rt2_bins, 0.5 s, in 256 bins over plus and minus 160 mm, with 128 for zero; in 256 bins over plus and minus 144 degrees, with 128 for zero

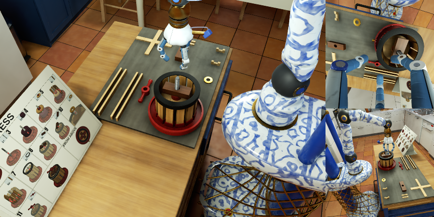R 424 21 243, -1 -5 -100, 30 95 -5, 59, tips 0 -39 147, 32 19 146, -32 19 147. Base. Camera 205 748 938, 22 -58 -79, -94 -35 0

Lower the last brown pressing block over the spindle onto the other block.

0 157 23 102 129 127 97 147 128 128 128 128 128 128 128 128 128 128 128 128
